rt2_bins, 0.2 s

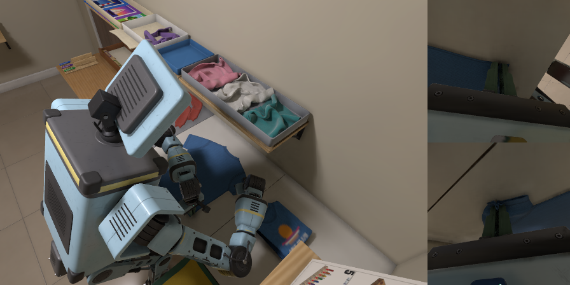R 534 -217 777, 18 38 -91, -91 42 0, 3. L 271 -154 774, 0 0 -100, -100 0 0, 6. Base. Camera 1 -578 1831, 44 49 -75, 77 -64 3

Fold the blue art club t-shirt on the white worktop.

0 128 127 129 128 128 128 252 128 128 129 128 128 128 238 128 128 128
